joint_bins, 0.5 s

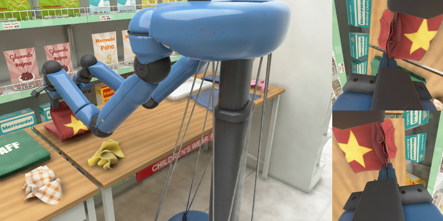R joints -28 40 90 -14 -103 -56, 655 32 975, 49 -1 -87, 85 -21 48, 6. L joints -2 37 96 12 -105 -97, 682 149 975, 44 -22 -87, -85 21 -48, 6. Torso joints 586. Base. Camera -380 899 1454, 48 -79 -40, -86 -51 -1

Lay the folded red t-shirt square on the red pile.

141 145 83 147 138 128 10 124 149 75 122 138 126 12 128 128 128 128
